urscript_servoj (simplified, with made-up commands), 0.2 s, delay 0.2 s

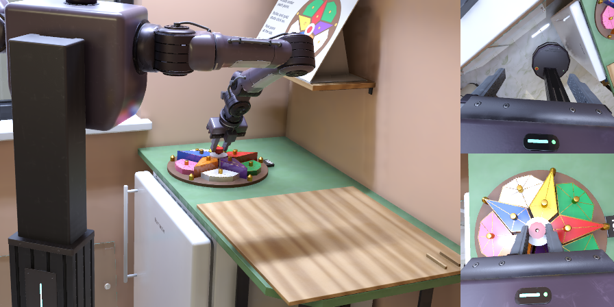R joints 88 58 -115 101 -29 -7 -91, 559 -203 77, 43 34 -83, 62 -79 0, 28. L joints -8 139 43 123 -77 54 154, 357 217 415, 0 0 -100, 0 -100 0, 110. Torso joints 838. Base. Camera -1446 -763 755, 92 24 -32, 27 -96 5
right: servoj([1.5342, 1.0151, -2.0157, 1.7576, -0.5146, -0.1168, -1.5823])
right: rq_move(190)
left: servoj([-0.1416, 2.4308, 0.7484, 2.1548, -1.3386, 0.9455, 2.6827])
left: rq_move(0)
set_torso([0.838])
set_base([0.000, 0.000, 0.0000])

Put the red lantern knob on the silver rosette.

right: servoj([1.5325, 1.0114, -2.0148, 1.7501, -0.5144, -0.1112, -1.5831])
right: rq_move(155)
left: servoj([-0.1442, 2.4333, 0.7478, 2.1516, -1.3377, 0.9453, 2.6815])
set_base([0.000, 0.000, 0.0003])
